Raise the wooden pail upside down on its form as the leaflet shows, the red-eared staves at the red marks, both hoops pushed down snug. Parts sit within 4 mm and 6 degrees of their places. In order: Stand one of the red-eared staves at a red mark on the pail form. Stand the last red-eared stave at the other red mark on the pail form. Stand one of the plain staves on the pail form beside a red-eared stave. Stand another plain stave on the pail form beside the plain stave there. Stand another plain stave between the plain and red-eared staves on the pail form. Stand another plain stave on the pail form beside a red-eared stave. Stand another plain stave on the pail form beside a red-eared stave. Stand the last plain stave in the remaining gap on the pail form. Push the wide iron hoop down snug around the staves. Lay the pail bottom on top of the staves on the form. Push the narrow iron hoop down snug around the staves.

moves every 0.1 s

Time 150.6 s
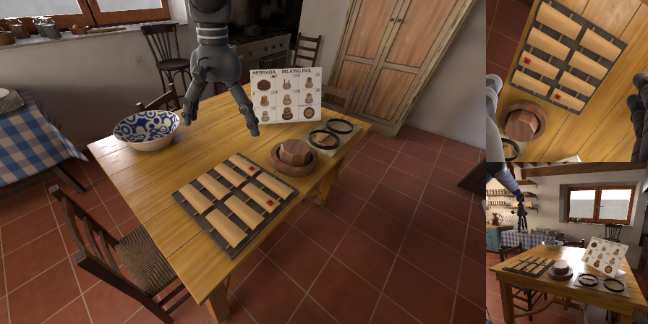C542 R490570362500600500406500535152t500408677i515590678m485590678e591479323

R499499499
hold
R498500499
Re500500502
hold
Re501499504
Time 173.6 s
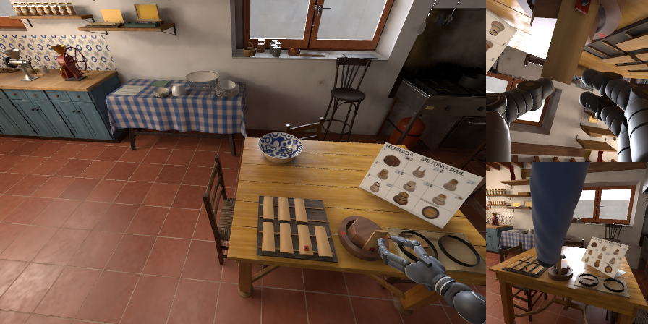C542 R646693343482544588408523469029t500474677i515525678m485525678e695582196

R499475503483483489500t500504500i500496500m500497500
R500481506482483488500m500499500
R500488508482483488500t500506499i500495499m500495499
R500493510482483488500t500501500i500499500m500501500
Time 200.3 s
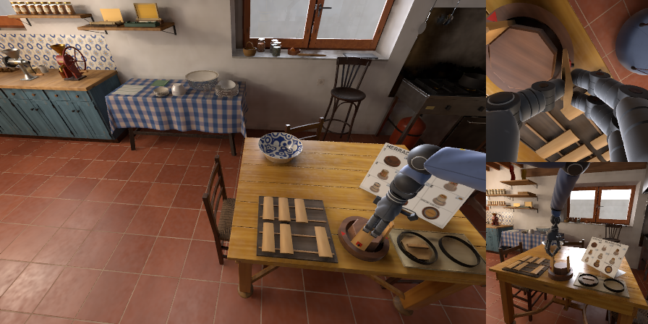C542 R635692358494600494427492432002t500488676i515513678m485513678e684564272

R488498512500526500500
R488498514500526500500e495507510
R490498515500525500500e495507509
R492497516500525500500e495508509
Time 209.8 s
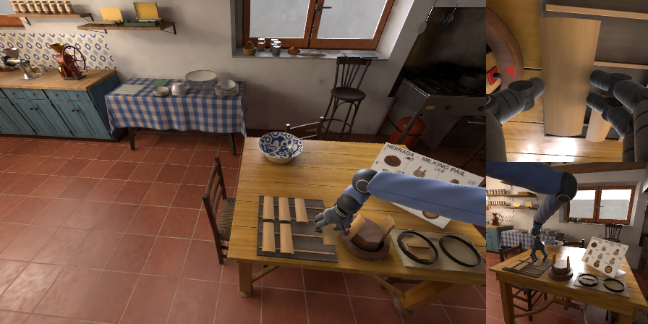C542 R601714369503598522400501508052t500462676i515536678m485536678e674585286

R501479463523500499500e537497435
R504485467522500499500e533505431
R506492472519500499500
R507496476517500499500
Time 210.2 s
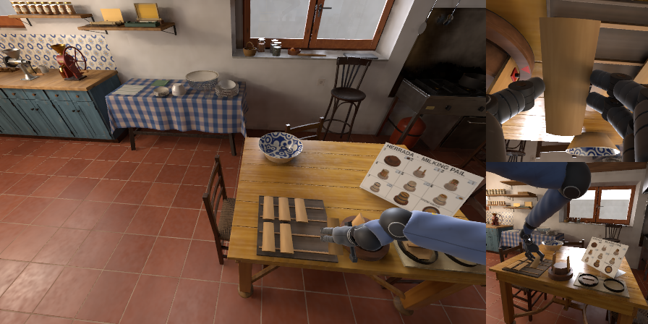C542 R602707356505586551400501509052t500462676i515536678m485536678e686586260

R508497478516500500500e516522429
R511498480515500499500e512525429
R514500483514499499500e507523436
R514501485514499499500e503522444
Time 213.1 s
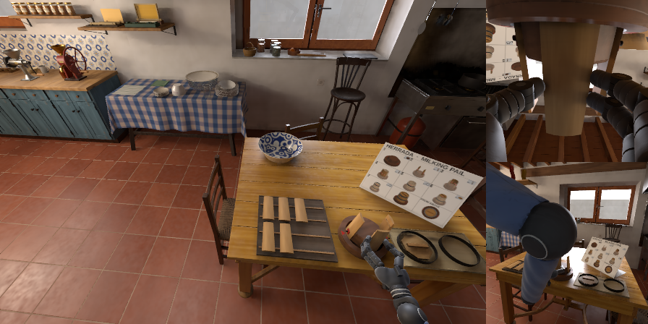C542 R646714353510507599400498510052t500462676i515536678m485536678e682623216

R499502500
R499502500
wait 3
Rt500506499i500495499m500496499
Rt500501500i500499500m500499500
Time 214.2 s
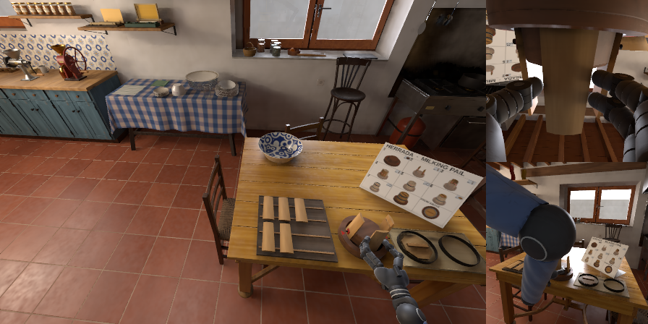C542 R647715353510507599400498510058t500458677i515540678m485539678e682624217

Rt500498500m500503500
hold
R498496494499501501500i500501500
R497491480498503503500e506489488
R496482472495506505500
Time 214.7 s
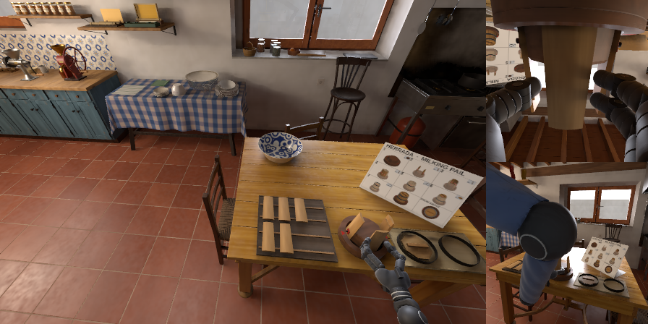C542 R646713349512509599401496512061t500457677i515541678m485541678e683621214

R496472481491511510500
R497465492488514514500t500507500i500493500m500493500
R497462498486515515500t500512500i500488500m500488500
R497462499486515515500t500512500i500488500m500488500e512467492
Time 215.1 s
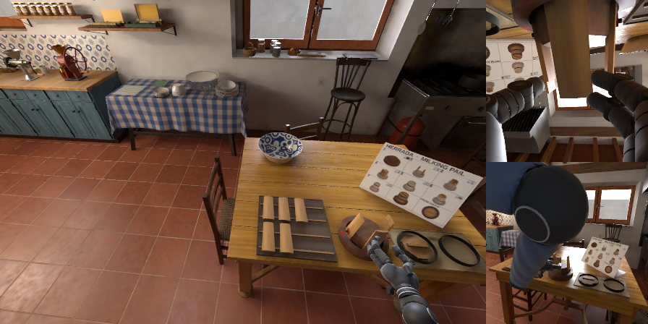C542 R646700344527530592407482533050t500463677i515536678m485536678e688610207

R497465500486515515500t500512500i500488500m500488500e511467496
R497470501487514513500t500501500i500499500m500499500e510469497
R498480501490510510500t500504499i500497499m500496499
R499488502493507507500t500505500i500495500m500495500
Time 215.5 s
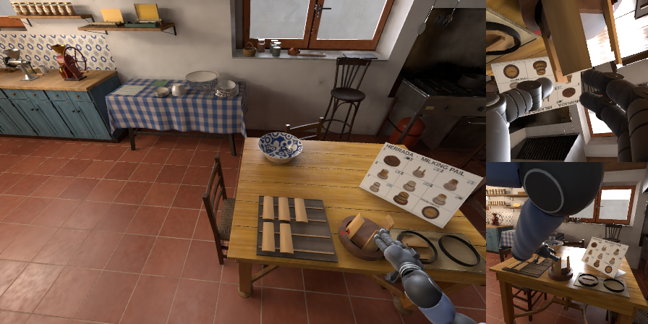C542 R646689343537551578421473555034t500471677i515528678m485528678e692598206

R499491502494507507500t500505500i500496500m500495500e506479503
R498492502494507507500t500504500i500496500m500496500
R498494503494506506500i500499500
R498496503494505506500t500505498i500496499m500496499
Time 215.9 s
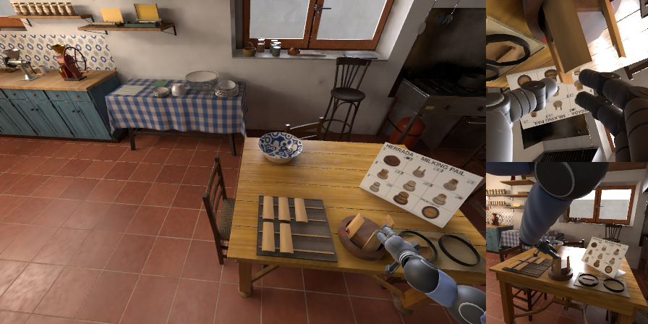C542 R646686344539560569430471565023t500477676i515523678m485522678e694592208

R498498503494505506500t500502500i500499500m500499500
R499498502494505506500t500504499i500497499m500497499e502491517
R499499503494505506500t500498501i500500501m500501501
R500499503494506506500e500495527
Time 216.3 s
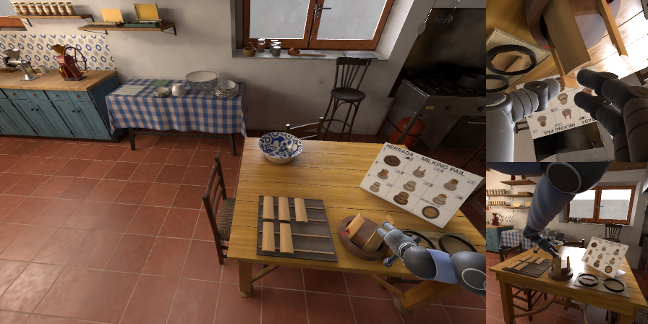C542 R646686345539568562437470572018t500480676i515521677m485520677e694589215

R500499504493507506500e499495535
R499499505491508507500e499493542
R500500506491509508500e497493542
R500499506490510509500e496494540
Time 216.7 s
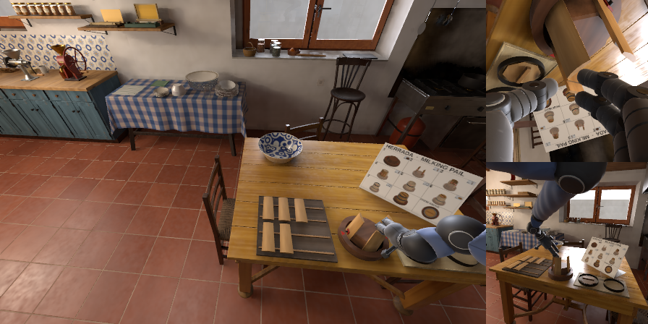C542 R646687347537577551448471581021t500477676i515521678m485521678e694587229

R500500507488512511500
R500500510485515514500e493488546
R499500511484516515500e492478548
R499499512484517515500e492470546
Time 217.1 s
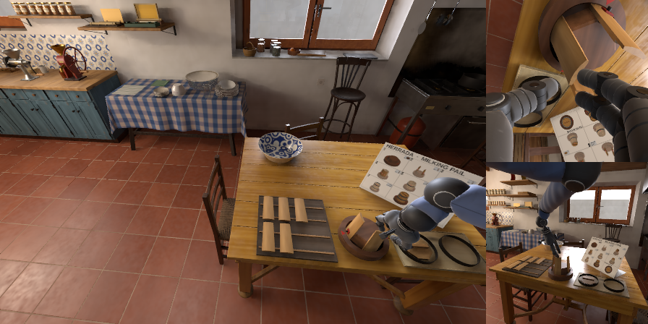C542 R647687350529591529471480593021t500477676i515521678m485521678e691581247

R500499511484517515500e492470540
R500499511485516515500e491474535
R500499510486515515500e491474531
R500499509487514514500e490477529
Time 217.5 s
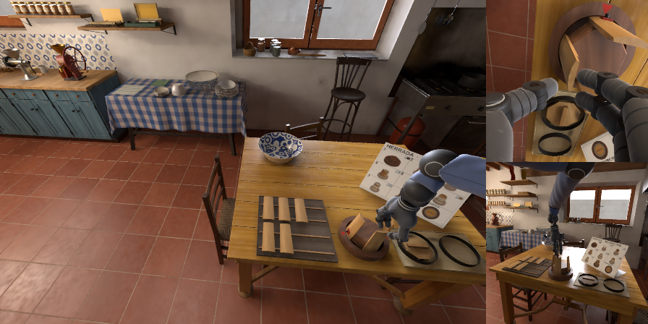C542 R648688354512599503497497600021t500477676i515521678m485521678e688568263

R500498508490511511500e490481526
R499499506493507508500e492485520
R499499503497504504500e496493510
hold
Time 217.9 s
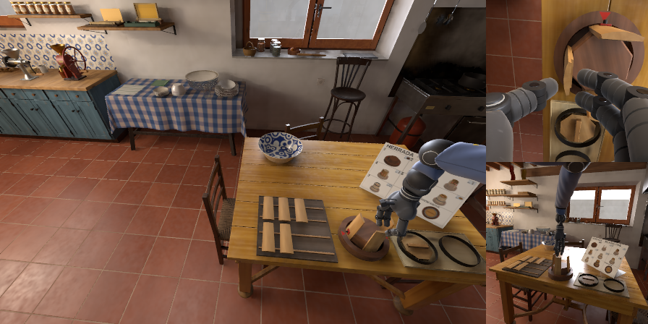C542 R648688356499600491510509599021t500477676i515521678m485521678e685561270

R499497499500500500500
hold
R498501499
R498511499500499500500e497499506
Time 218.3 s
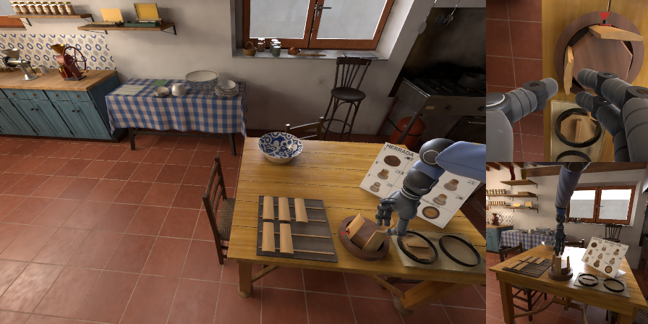C542 R648688356499600491510509599021t500477676i515521678m485521678e685561271

R498519498t500504500i500495500m500495500e496498509
R498518498500499500500m500494500e497504506
R498514497t500504501i500494500m500494500e499509504
R499505499t500504501i500494500m500494500
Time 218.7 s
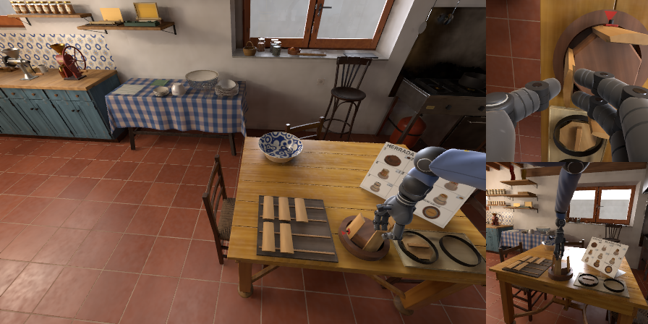C542 R648695355499600491508509599013t500481677i515517678m485516678e683561273

Rt500505500i500494500m500494500
Rt500506500i500494500m500494500
Rt500502499i500499499m500498499
Rt500508496i500494497m500494497
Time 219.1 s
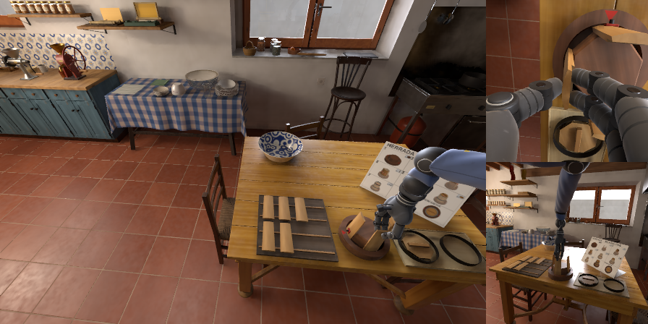C542 R648695355499600491508509599006t500484678i515513679m485513679e683560273

Rt500515492i500488494m500489494
Rt500520490i500484493m500485493
hold
R499496498500499500500
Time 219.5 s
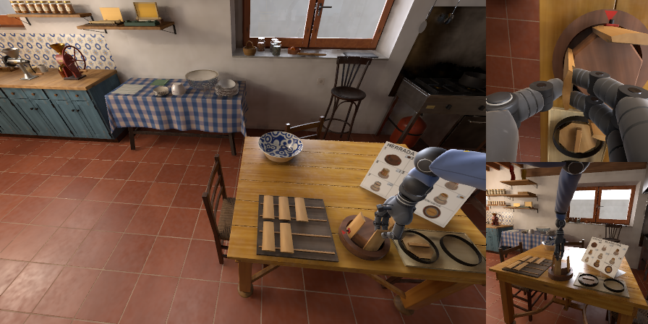C542 R648695355499600491508509599004t500486676i515512678m485512678e683560273

R502486490500495500500
R507476482501489500500
R512480480501482500500
R516489485500477499500
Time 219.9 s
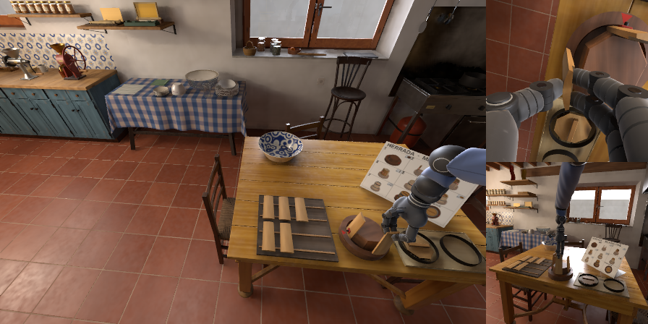C542 R652688349501600492487508599004t500486676i515512678m485512678e687556265

R519495494500475499500e501492496
R519498504500474500500e500492500
R518499508500474500500e498496504
R517498509500475499500e497498506
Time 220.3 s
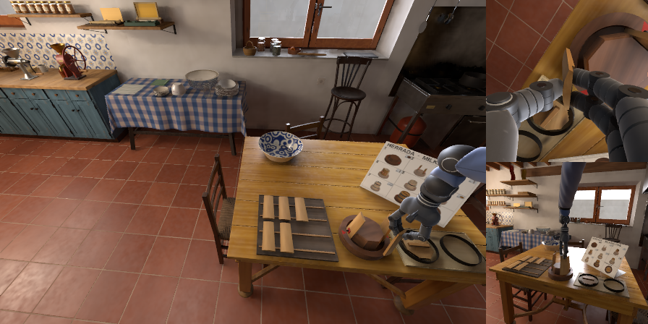C542 R661688350504600493449508586004t500486676i515512678m485512678e687553264

R516496511500475499500e497495507
R514497512500475500500e495496511
R512498514500475500500e495495511
R512499516501474499500
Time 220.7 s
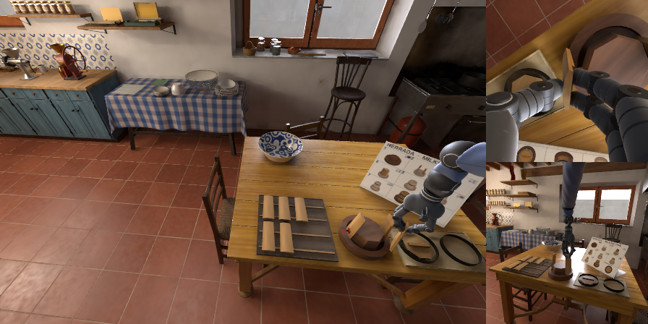C542 R668688357506600495420508560004t500486676i515512678m485512678e685549268

R511498518501474499500
R508497519500475499500
R506498518500475499500
R504498519501475500500e492495515
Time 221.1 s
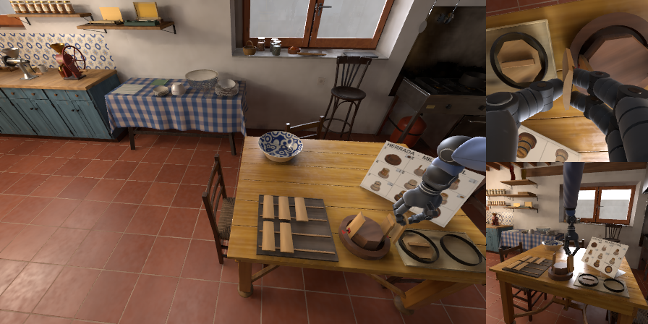C542 R672688365507600497403508524004t500486676i515512678m485512678e683548273

R502498520501475500500e493501514
R500497520501474499500e495509511
R498499519501474499500e495509511
R497498520501475500500e492503515
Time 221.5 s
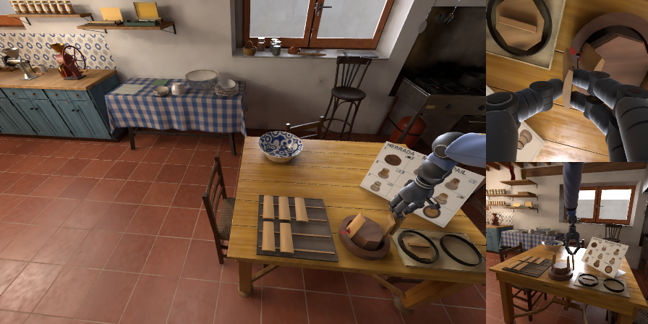C542 R673688375507600501401508485004t500486676i515512678m485512678e680549278

R494497520500475500500
R491498519500475499500
R487499516501476499500
R485501511501478500500e497511506
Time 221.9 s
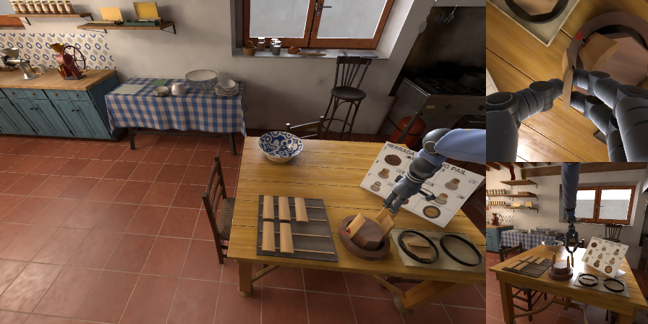C542 R669689382507600503414508449004t500486676i515512678m485512678e676547285

R483503503501483500500e501514500
R483505497501488500500
R488502497500494500500
hold
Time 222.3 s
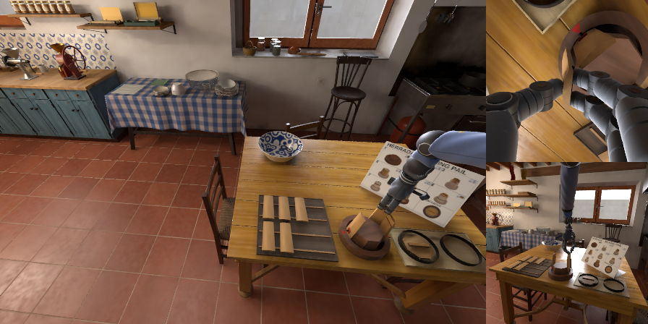C542 R663690383506600505423508437004t500486676i515512678m485512678e676550285

hold
hold
R498499497499498503500
R498499496497497505500
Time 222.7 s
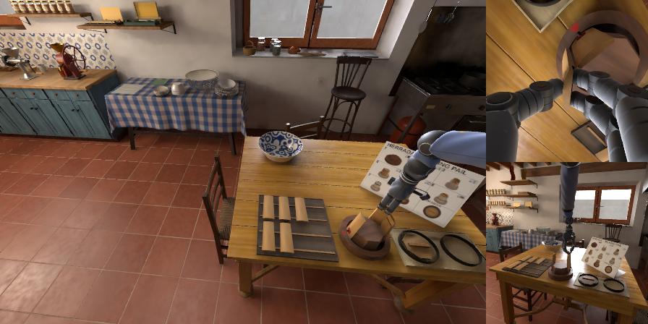C542 R663690382503600503424504435004t500486676i515512678m485512678e676550285

R497500496497499504500
R495502497
R497505498
R498506499t500518492
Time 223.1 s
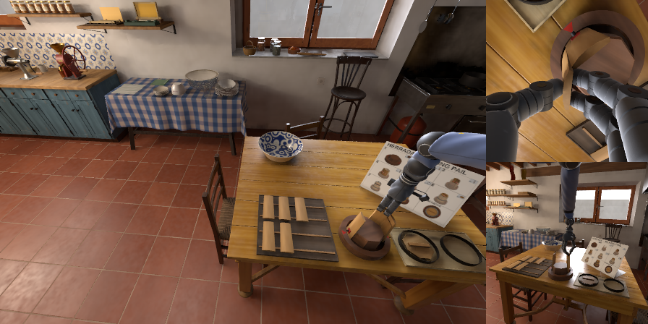C542 R662693381500600501424501435004t500486676i515512678m485512678e676551286

R498505499
R498504498
R498502498
R498501499501500499500
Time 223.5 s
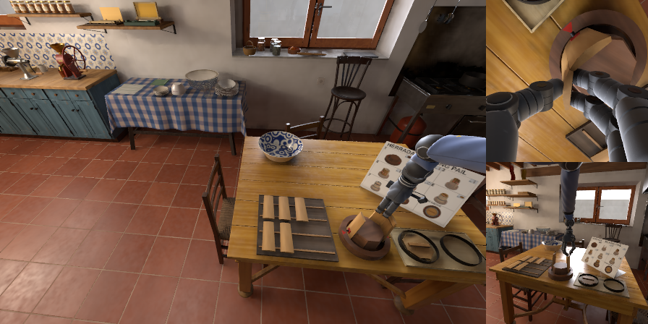C542 R662695381501600502424502435004t500486676i515512678m485512678e676553286

R498499499
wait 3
Rt500509497i500492497m500492497
Rt500501500i500499500m500499500
Rt500499500i500501500m500502500
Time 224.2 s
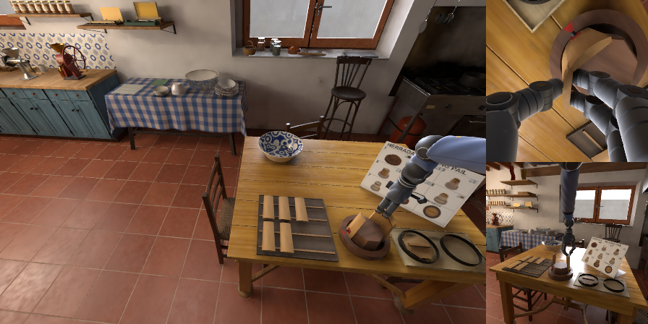C542 R662695381501600502424502435005t500485677i515513678m485512678e676553286

Rt500498500i500503500m500503500
Rt500497499i500504499m500504499
Rt500497499
Ri500503500m500504500
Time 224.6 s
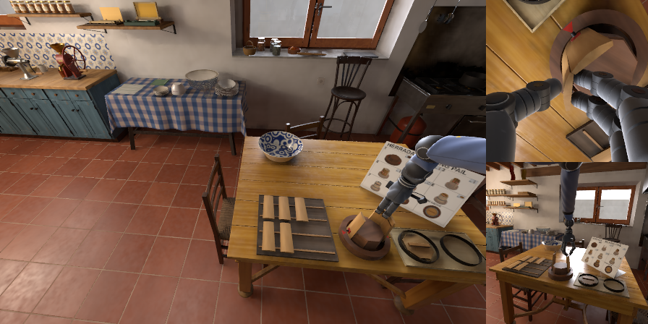C542 R662695381501600502424502435012t500482676i515517678m485516678e676553286

Rt500499500
R497488500t500492500i500509500m500509500
R495470501t500483500i500517500m500517500
R482466505500504500500t500479500i500521500m500520500
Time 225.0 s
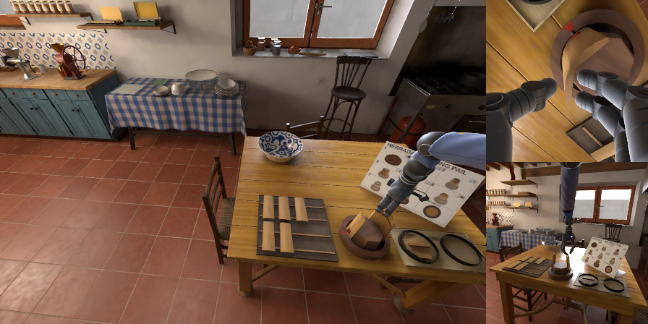C542 R661689381501600502424503435029t500473676i515525678m485525678e676550284

R460478511499511500500e488494518
R446492516498515500500e481503529
R441498520499516500500e479508531
R442502519499516501500e478513531
